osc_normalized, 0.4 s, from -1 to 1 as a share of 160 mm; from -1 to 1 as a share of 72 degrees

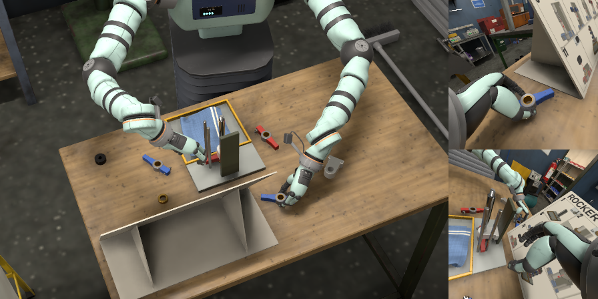R 604 -160 151, -22 13 -97, 50 86 0, 43, tips 13 11 105, 18 67 105, 3 67 105. L 681 69 13, -10 -49 -86, -98 20 0, 14, tips 13 -19 104, 13 -55 105, 5 -37 56. Base. Camera 1665 -211 1549, -60 8 -79, 14 99 -1

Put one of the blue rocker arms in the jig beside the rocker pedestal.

[0.000, 0.000, 0.000, 0.000, 0.000, 0.000, -0.06, 0.000, 0.000, 0.000, 0.000, 0.000, 0.000, 0.000, 0.000, 0.000, 0.004, -0.002, 0.077, 0.000, 0.000, 0.000, 1.00, 0.000, 0.000, 0.000, 0.000, 0.000, 0.000, 0.001, 0.000, -0.016, 0.000, 0.000, 0.000]
